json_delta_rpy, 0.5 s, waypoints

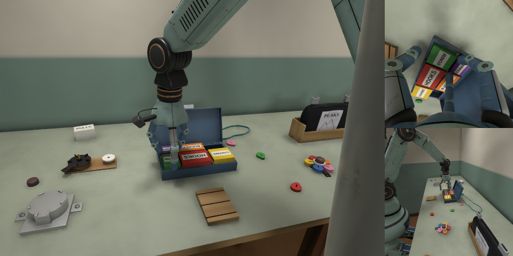R 415 188 60, 4 0 -100, 100 -7 4, 65, tips 0 -66 146, 23 15 148, -23 15 147. Base. Camera -95 313 386, 84 -31 -44, -33 -94 4

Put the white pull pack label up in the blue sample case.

{"arm": {"position": {"x": 0.0, "y": 0.0, "z": 6.0}, "grip": 0.49, "thumb": {"thumb_x": 0.0, "thumb_y": -5.2, "thumb_z": 0.3}, "index": {"index_x": 1.7, "index_y": -0.1, "index_z": -0.1}, "middle": {"middle_x": -0.9, "middle_y": 0.1, "middle_z": -0.2}}}
